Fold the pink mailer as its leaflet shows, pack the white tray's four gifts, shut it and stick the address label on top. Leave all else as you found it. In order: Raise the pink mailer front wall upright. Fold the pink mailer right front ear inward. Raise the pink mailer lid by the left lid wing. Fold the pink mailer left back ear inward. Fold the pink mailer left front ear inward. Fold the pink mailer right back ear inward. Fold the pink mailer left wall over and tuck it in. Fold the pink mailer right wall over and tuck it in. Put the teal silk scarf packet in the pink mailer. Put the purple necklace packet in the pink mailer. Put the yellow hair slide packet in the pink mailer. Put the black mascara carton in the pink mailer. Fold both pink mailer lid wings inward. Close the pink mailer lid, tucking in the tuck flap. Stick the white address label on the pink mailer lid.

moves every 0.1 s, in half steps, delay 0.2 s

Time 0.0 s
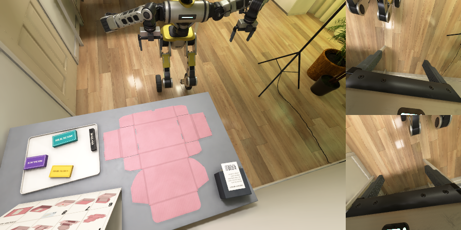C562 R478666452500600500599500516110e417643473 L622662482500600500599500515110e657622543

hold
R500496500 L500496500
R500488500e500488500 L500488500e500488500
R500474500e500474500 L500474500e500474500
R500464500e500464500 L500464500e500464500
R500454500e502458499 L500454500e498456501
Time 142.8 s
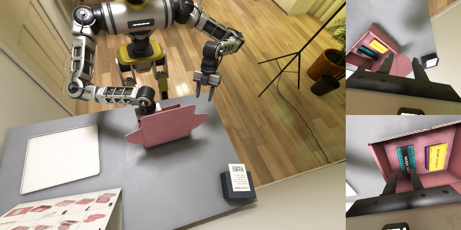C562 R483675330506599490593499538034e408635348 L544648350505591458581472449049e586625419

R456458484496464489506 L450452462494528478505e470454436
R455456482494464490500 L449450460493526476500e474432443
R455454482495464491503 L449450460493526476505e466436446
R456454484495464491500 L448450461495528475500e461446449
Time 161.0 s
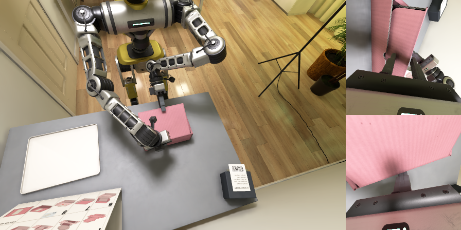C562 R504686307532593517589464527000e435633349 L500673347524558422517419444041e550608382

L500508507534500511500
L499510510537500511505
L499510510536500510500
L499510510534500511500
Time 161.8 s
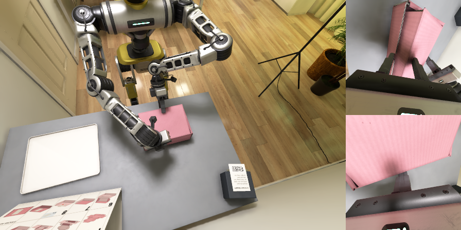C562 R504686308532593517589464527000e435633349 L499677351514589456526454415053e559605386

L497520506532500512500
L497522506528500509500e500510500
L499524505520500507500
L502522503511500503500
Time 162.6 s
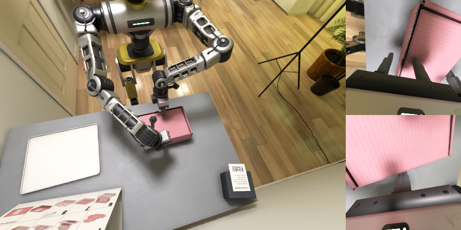C562 R504686308532593517589464528000e435633349 L498684353504599486529485406053e560608387

R503452485498498501500 L529454497492500498497
R490454487493490500500 L561452490481500495500
R473470493486480499500e461494485 L589468483473502493496
R462478494484476500500 L601478479470502492500
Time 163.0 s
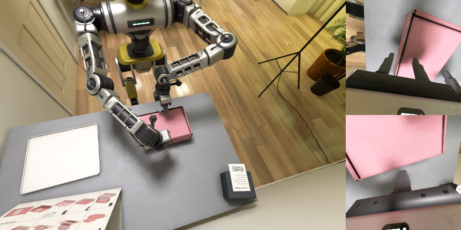C562 R503678306532593516588465531000e435629348 L505676352506597479529478407050e566604391

R460480495481474499500 L603482478469500490497e567486568
R459482496481472499500 L604488477467500491500e559490570
R457482497481472499500 L603494475467502491497
R459482496481472499500 L605500474469502490500
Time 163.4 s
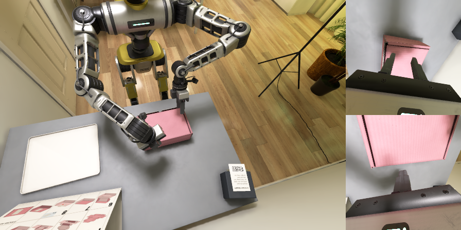C562 R495674304530595509580470553000e423629346 L528672347512589456526454415043e581601406

R457482497481472499500 L606506471470500492497
R457480497481472499500 L607510469470500492500
R460484498482476501500 L604514472469500490497
R476492498489486502500 L604518472467500491500
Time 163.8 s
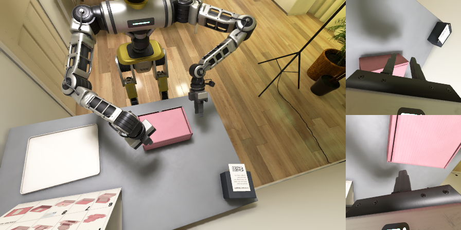C562 R485669304529596500566480573000e411629345 L552673341517575436522434428037e590605422

R493498500 L603520471467500491497
L602520469469500490500
L600518470470500492497
L600516473468502493500e500534521
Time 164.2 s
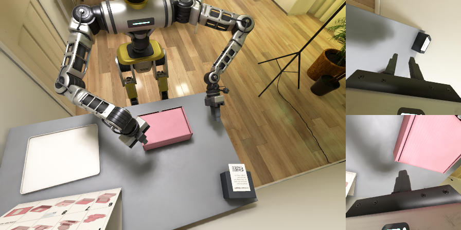C562 R482668304529596498561484578000e408629346 L575678334522556420516417446031e593612434

L599514475467502491497
L590510476470500492500
L585506479474500494500e489556513
L581502481474500494497
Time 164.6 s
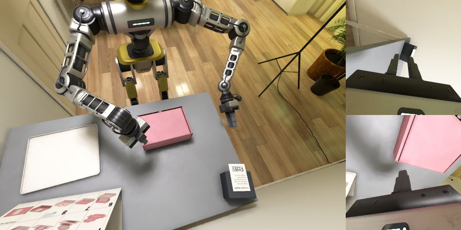C562 R482668304529596498561483577000e408629346 L596681329524535409509406466025e593621438

L582504485475498493500e484548488
L577502486475500493500e483532475
L549500488482502497500
L516500495
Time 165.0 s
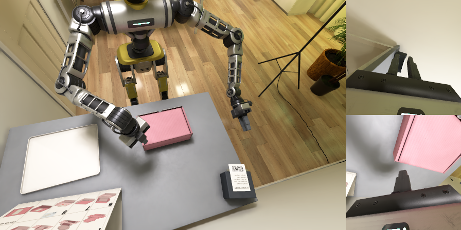C562 R482668304529596498561483577000e408629346 L615682326525517405504401484022e590631436

L501498497
hold
hold
hold
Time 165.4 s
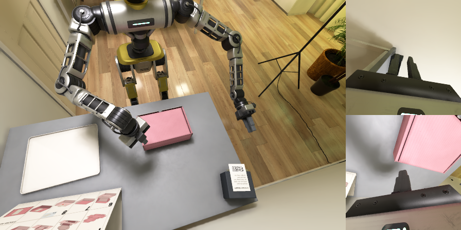C562 R482668304529596498561483577000e408629346 L617682325524514404504401487022e589632435

B500500498
B500500486
B500500469
R497500499 L496500498 B500500453
R497500499 B500500445
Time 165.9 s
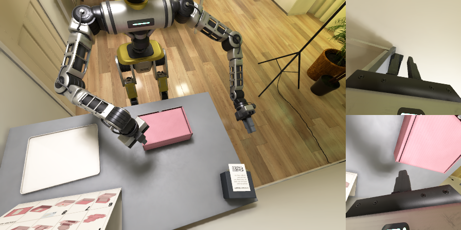C562 R478668303529596497563484576000e404629348 L613682321522514403503401487022e588632429

R497500499 L499500498 B500500446
B500500455
B500500470
R503500501 B500500488
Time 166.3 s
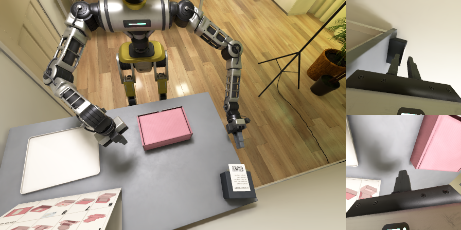C562 R454668303528596492575483564000e389629359 L591682298506514401501401486022e584632409

R504500500 L504500502
hold
hold
hold
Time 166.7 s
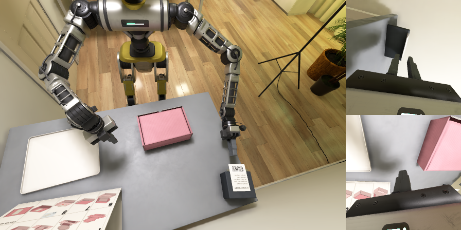C562 R450668303528596491577483562000e387629361 L586682294502514401501401486022e583632407

L503502477
L506504458
L503506452
L502506460
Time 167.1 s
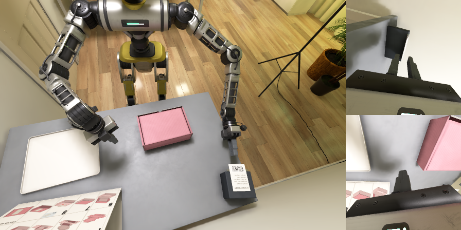C562 R450668303528596491577484562000e387629361 L586682290502513401501401487022e580633403

L502504464
L502506467
L500504479
hold
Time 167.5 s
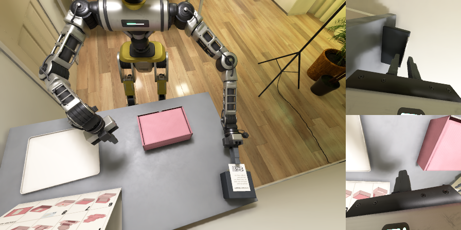C562 R450668303528596491577484562000e387629361 L587683282502513401501401487022e573635394

hold
L501500502500498500478
L500500500
L500500500502500499500
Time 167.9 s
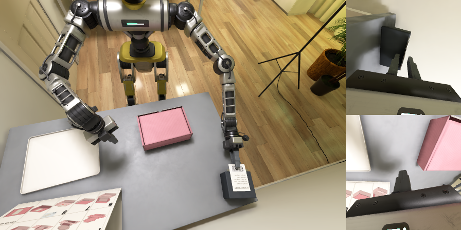C562 R450668303528596491577483562000e387629361 L587683280502514401501401486017e572635393

hold
hold
hold
hold
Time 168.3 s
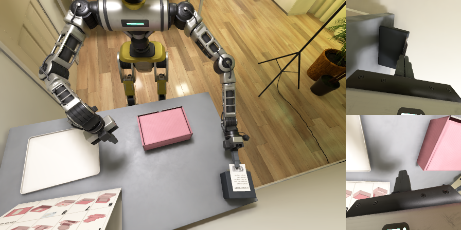C562 R450668303528596491577483562000e387629361 L587682280503513401500401487000e573635393

L499500503
L499488505
L497470511
L496456516
L495450519
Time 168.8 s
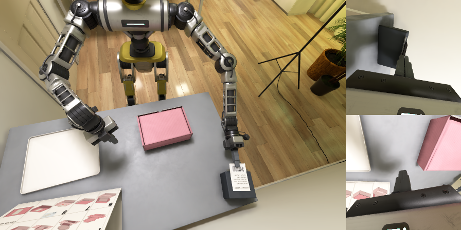C562 R450668303528596491577483562000e387629361 L587679281503514401500401486000e576633396

L494450522
L496466516
hold
hold
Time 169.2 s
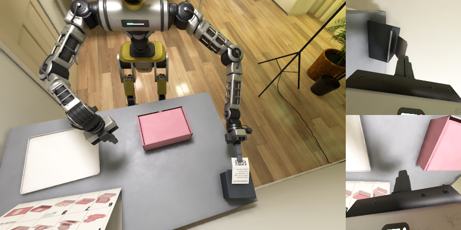C562 R450668303528596491577483562000e387629361 L586669285503514401500401486000e583629404

hold
L475492517498498501500
L449486536500496500500e520486530
L437484548502494499500e522476531
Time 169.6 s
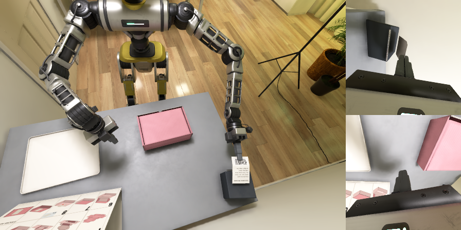C562 R450668303528596491577483562000e387629361 L583669286503514401501401486000e584629406

L429482553502492499500e519474526
L421482555502492499500e514482520
L417480557503492501500e510484513
L416478558503492501500
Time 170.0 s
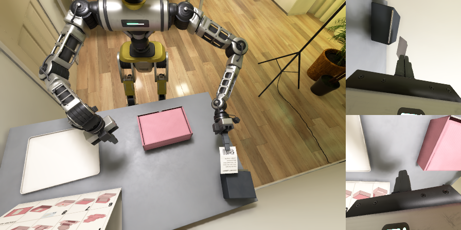C562 R450668303528596491577483562000e387629361 L568665298509515402501401485000e588624411

L418478559502492499500
L420482558500494500500
L420490558500494500500
L418500559501492502500
